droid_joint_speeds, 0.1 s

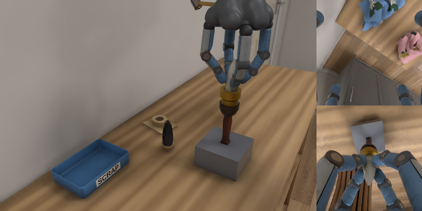R joints 50 102 -101 123 94 -74 -152, 568 -188 236, 0 0 -100, -73 -68 0, 22, tips 0 -20 179, 20 0 178, 0 21 179, -22 0 178. L joints 69 87 -82 93 -93 98 -66, 675 516 296, 0 0 -100, 0 -100 0, 195, tips 0 110 179, 110 0 179, 0 -110 179, -110 0 179. Torso joints 430. Camera 296 336 461, 61 -64 -46, -73 -68 -2

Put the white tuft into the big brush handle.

[0.00, -0.03, -0.04, 0.00, -0.05, 0.02, 0.01, 0.96, 0.000, 0.000, 0.000, 0.000, 0.000, 0.000, 0.000, 0.000, 0.000, 0.000, 0.000, 0.000, 0.00, 0.00, 0.00, 0.00, 0.00, 0.00, 0.00, 0.00, 0.000, 0.000, 0.000, 0.000, 0.000, 0.000, 0.000, 0.000, 0.000, 0.000, 0.000, 0.000, 0.000]
